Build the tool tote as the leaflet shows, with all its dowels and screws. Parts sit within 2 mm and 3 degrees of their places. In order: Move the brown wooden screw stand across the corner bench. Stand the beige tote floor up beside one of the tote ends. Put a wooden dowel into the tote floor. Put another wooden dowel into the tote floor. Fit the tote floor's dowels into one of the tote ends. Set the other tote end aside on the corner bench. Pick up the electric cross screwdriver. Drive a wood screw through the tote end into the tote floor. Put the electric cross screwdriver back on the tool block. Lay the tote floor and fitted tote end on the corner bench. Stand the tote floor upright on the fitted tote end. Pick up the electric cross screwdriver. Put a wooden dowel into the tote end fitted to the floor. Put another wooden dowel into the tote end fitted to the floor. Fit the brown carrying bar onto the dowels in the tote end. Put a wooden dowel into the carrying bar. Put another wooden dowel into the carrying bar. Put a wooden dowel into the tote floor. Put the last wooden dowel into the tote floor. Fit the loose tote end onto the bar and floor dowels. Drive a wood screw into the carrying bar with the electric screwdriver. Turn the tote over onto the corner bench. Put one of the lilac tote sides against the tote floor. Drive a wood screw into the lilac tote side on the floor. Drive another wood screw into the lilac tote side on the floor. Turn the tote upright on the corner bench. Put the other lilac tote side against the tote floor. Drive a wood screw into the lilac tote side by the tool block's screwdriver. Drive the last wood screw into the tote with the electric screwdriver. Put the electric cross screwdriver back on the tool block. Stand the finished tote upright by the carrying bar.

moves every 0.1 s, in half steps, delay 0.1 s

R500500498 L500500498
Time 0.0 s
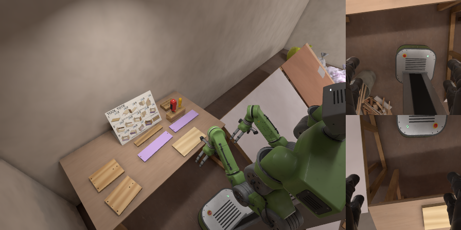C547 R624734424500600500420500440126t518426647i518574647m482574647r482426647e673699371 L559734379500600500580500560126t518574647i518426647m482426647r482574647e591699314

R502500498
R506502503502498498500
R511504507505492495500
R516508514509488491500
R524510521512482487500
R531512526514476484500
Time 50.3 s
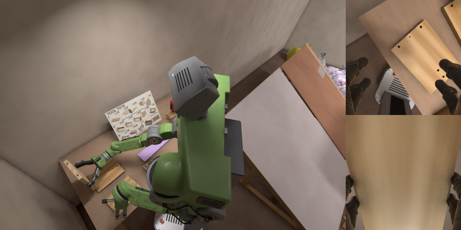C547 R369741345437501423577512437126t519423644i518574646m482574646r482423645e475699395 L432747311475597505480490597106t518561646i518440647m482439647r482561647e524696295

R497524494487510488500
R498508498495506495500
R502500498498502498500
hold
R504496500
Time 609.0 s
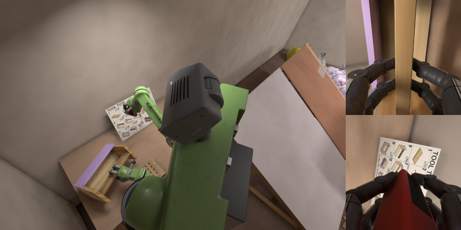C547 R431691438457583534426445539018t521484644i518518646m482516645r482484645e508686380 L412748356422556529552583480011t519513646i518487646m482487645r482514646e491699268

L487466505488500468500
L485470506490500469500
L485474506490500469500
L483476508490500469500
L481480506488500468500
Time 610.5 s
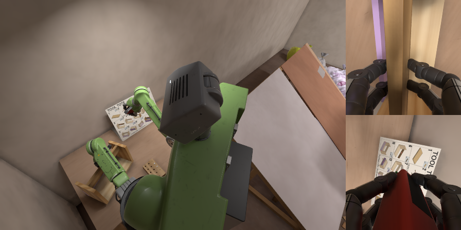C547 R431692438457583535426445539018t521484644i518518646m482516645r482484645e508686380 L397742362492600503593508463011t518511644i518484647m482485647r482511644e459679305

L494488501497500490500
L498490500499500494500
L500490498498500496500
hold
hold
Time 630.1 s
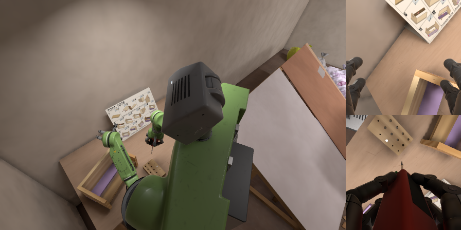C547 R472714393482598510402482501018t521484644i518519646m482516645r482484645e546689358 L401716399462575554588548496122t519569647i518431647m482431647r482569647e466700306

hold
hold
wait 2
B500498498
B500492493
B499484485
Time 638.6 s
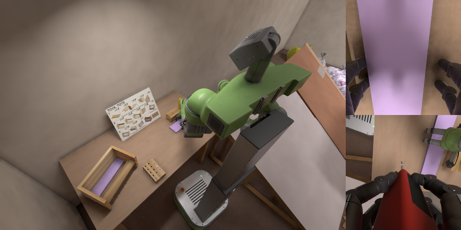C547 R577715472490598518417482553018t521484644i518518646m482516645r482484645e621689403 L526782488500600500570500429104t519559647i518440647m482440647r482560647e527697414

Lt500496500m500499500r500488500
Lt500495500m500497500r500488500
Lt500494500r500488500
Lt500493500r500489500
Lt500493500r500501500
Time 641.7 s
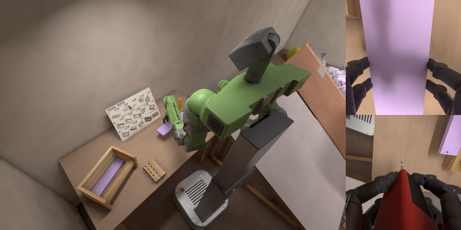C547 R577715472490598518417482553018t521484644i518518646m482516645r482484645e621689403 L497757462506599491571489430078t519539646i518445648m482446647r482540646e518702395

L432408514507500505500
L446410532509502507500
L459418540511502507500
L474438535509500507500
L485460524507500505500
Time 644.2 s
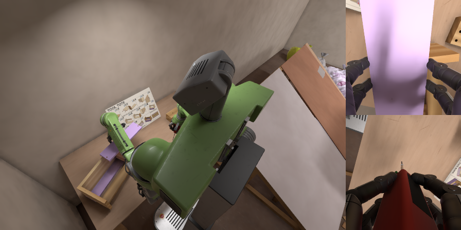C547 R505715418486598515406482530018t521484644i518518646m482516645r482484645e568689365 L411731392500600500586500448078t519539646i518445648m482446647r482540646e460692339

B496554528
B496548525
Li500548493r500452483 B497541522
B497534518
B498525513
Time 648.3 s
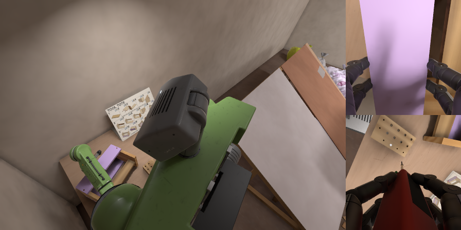C547 R477714389484598514404482519018t521484644i518518646m482516645r482484645e543689342 L387743352500600502591501458078t519540646i518445648m482446647r482540646e442697299

R420480531496498498500
R401482535496498498500
R389480535496498496500
R384476531496496496500e392474562
R384470525496496498500
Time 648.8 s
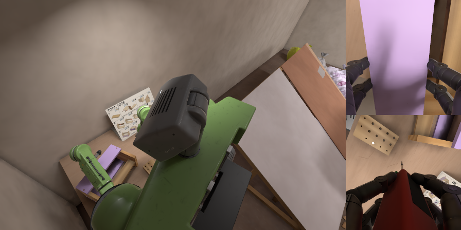C547 R459710396488599510403486519018t521484644i518518646m482516645r482484645e523682355 L387743352500600502591501458078t519540646i518445648m482446647r482540646e442697299

R385464519498498498500
R388460511498498498500
R393456506498498498500
R396452496498496498500
R399450488498496496500
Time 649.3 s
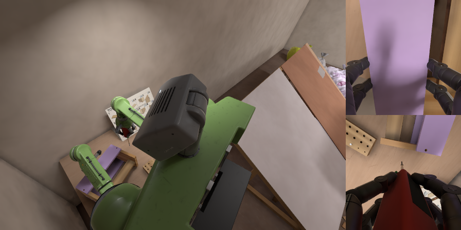C547 R429703401493600506402492517018t521484644i518518646m482516645r482484645e495670368 L387743352500600502591501458078t519540646i518445648m482446647r482540646e442697299

R408462481498496496500
R424476477498498496500e431452506 Le500504500
R450494480e458472501
R473502487500498502500
R491504493500498502500 Li501546494
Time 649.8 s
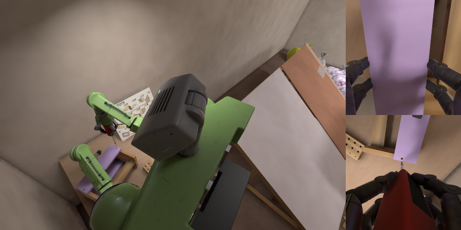C547 R405695398499600504401499515018t521484644i518518646m482516645r482484645e476656371 L387743352500600502591501458078t519540646i518445648m482446647r482540646e442698299

hold
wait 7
L504502498
hold
hold
R504496498 L504500500
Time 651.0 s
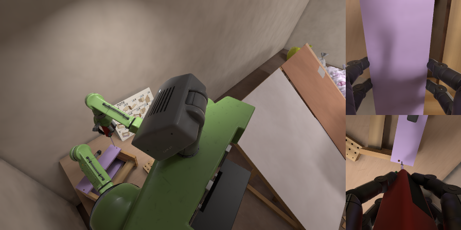C547 R404696397499600504401498514018t521484644i518518646m482516645r482484645e475657371 L387743352500600502591501458078t519540646i518445648m482446647r482540646e442698299

hold
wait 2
R508500497
R513502495 L504502498
R517504496
R515504496 L504502496
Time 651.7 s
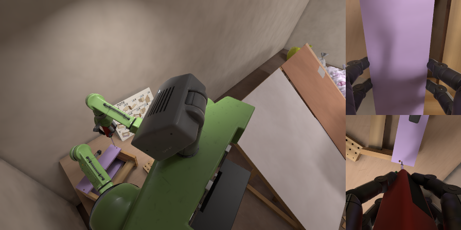C547 R405696396498600504401498514018t521484644i518518646m482516645r482484645e476658370 L387743352500600502591501458078t519540646i518445648m482446647r482540646e442698299

R510502497
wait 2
Lt499473494i501545493m501552489
hold
R504502498
R504506498
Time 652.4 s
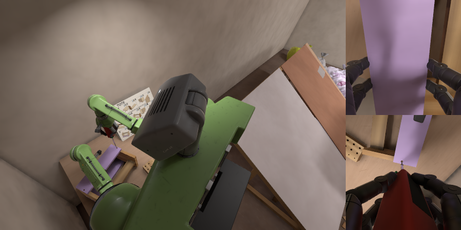C547 R407697396499600504401498514018t521484644i518518646m482516645r482484645e478659370 L387743352500600502591501458078t518540646i518445648m482446647r482540646e442698299

R504510500
R502510500500502502500
R502510498
R502508498
R502504498
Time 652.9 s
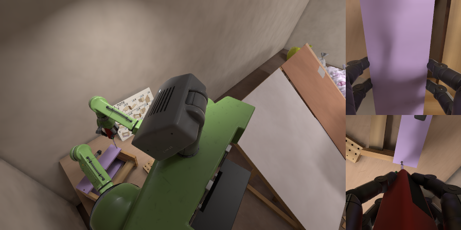C547 R407700396498600503401498515018t521484644i518518646m482516645r482484645e478661370 L387743352500600502591501458078t518540646i518445648m482446647r482540646e442698299

hold
hold
R504504498
R504510496
R504512496 L502502498
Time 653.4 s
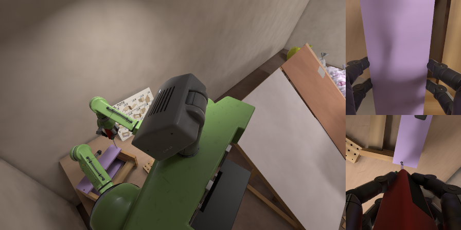C547 R407701396498600504401497515018t521484644i518518646m482516645r482484645e478662370 L388743352500600502591501458078t518540646i518445648m482446647r482540646e442698299

R504510496 L500502498
R506516499
R506520499 L500502500
hold
R504522500
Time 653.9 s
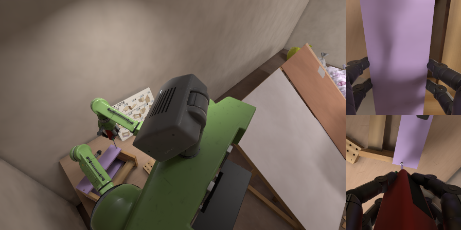C547 R407703396497600504401496515018t521484644i518519646m482516645r482484645e479663370 L388743352500600502591501458078t518540646i518445648m482446647r482540646e442697299

R504522502
hold
hold
R504524500
R504524500500500498500
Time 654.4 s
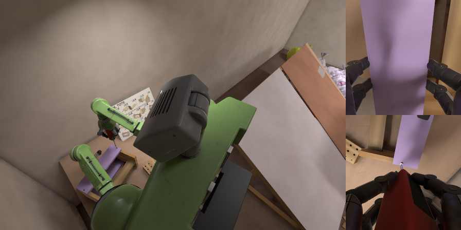C547 R407703396497600503401497514018t521485644i518519646m482516645r482484645e479663370 L388743352500600502591501458078t518540646i518445648m482446647r482540646e442697299

hold
R504524498
hold
hold
R504526498
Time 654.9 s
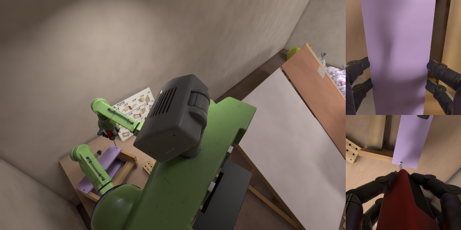C547 R407703396497600504401496514015t521486644i518518646m482514645r482484645e479664370 L388743352500600502591501458078t518539646i518446648m482447647r482540646e442697299

hold
hold
hold
R504526500
hold
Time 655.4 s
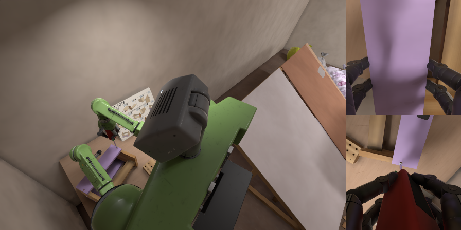C547 R407703396497600504401496514016t521486644i518518646m482515645r482484645e479664370 L388743352500600502591501458078t518540647i518446648m482446647r482540646e442697299

R504528500
hold
hold
hold
hold
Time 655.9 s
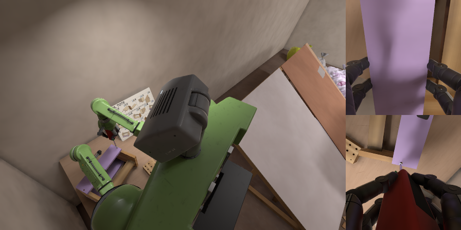C547 R407703396497600504401496514017t521486644i518519646m482515645r482484645e479664370 L388743352500600502591501458078t518540647i518445648m482446647r482540646e442697299

R506530499
hold
Lt501473494i499544494m499551490r499452484
hold
R504532500
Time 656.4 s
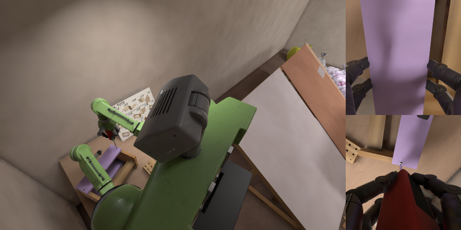C547 R407703396496600504401496514017t522486644i518519646m482515645r482484645e479664370 L388743352500600502591501458078t518540647i518445648m482446647r482540646e442697299

hold
hold
hold
R506528501
R506524501
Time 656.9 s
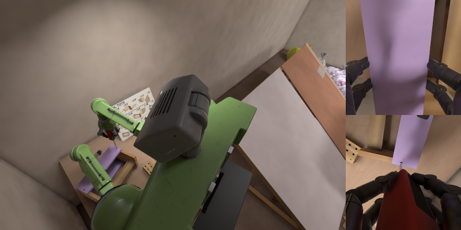C547 R407703396497600504401496514017t522486644i518519646m482515645r482484645e479664370 L388743352500600502591501458078t519540647i518445648m482446647r482540646e442697299

R506520503 L502502500
R506516503
R506512503 L502502498
R506510503
hold
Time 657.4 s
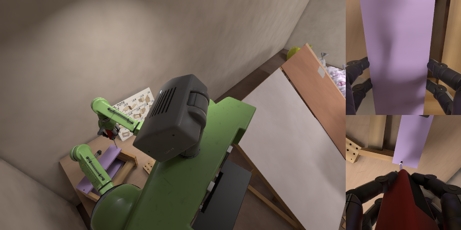C547 R408703397497600503401497514017t522486644i518519646m482515645r482483645e479663370 L388743352500600502591501458078t519540647i518445648m482446647r482540646e442697299

hold
R504514496
R506516499
R506518499
R506520499 L500502500
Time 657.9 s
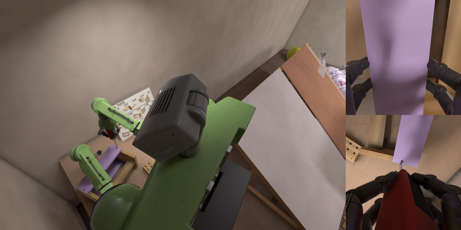C547 R408703397497600504401497514017t522486644i518519646m482515645r482483645e479663370 L388743352500600502591501458078t519540647i518445648m482446647r482540646e442697299

hold
R504522498
hold
hold
hold
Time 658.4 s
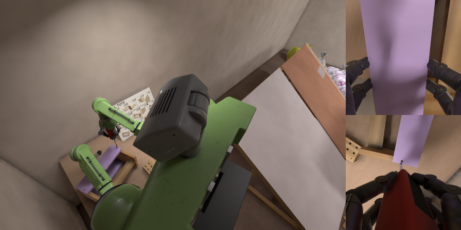C547 R408703397497600504401496514017t522486644i518519646m482515645r482483645e480664370 L388743352500600502591501458078t519540647i518445648m482446647r482540646e442697299

R504524498
hold
hold
R504526498
hold
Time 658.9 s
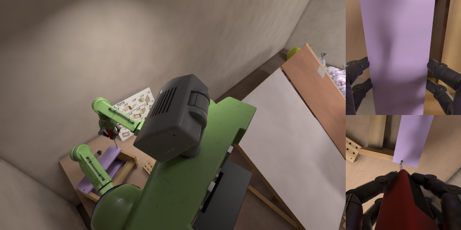C547 R408703397497600504401496514017t522485644i518519646m482515645r482483645e480664370 L388743352500600502591501458078t519540647i518445648m482446647r482540646e442697299

hold
hold
R504528498
hold
hold
